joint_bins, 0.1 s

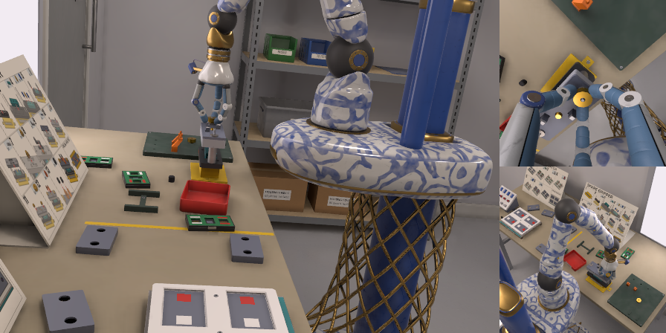R joints -3 19 -31 133 19 32 129, 354 -140 124, 0 0 -100, -99 -13 0, 20, tips 0 -18 146, 15 9 146, -16 9 146. Torso joints 577. Base. Camera 570 1261 426, -22 -93 -29, -97 20 12

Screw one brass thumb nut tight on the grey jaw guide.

129 128 129 128 128 128 126 10 128 125 130 133 130 131 125 131 130 128 128 128 128
